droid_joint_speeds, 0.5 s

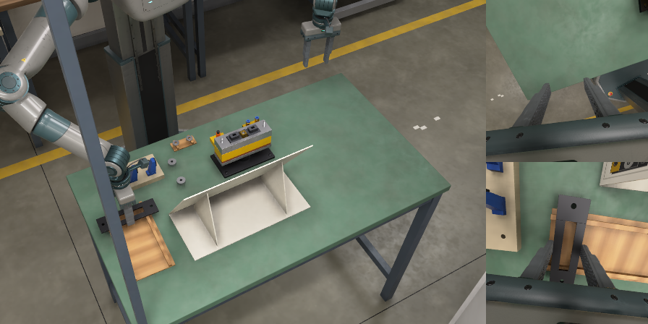R joints 68 65 -103 97 -105 59 -39, 508 -470 31, 0 0 -100, 97 -24 0, 56. L joints 93 65 -113 119 81 -71 -149, 490 373 188, 0 0 -100, -41 -91 0, 68. Torso joints 897. Base. Camera 1497 -880 1506, -48 43 -77, 65 76 2

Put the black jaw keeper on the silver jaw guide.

[0.22, 0.12, 0.01, 0.19, 0.09, 0.20, 0.01, 0.64, 0.00, 0.00, 0.00, 0.00, 0.00, 0.00, 0.00, 0.47, -0.002, 0.000, 0.000, 0.000]
